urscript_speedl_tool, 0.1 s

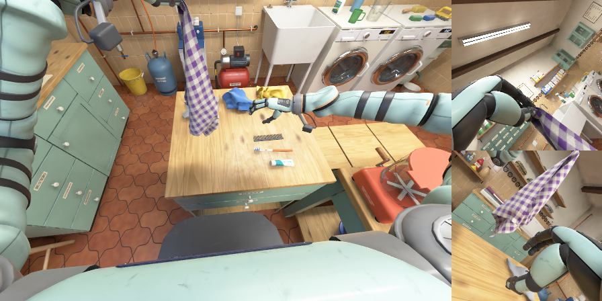R 122 397 392, -51 85 14, -82 -53 23, 51, tips 13 9 105, 17 72 105, 3 72 105. L -85 83 360, 48 64 60, -41 77 -50, 0, tips 14 -41 102, 16 -48 106, 4 -37 101. Base. Head -6 54. Camera 1425, 0 85 53, 100 -1 0

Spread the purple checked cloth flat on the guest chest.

speedl(in_tool([-0.037, 0.081, 0.068, 0.09, 0.22, -0.33]), a=5) # right
rq_move(117) # right
set_thumb([0.000, -0.038, 0.000]) # right
set_index([0.000, 0.000, 0.000]) # right
set_middle([0.000, -0.023, 0.000]) # right
speedl(in_tool([0.000, 0.000, 0.000, 0.00, 0.00, 0.00]), a=5) # left
rq_move(255) # left
set_thumb([0.000, 0.000, 0.000]) # left
set_index([0.000, 0.000, 0.000]) # left
set_middle([0.000, 0.000, 0.000]) # left
set_base([0.000, 0.000, 0.00])
set_head([0.00, 0.00])
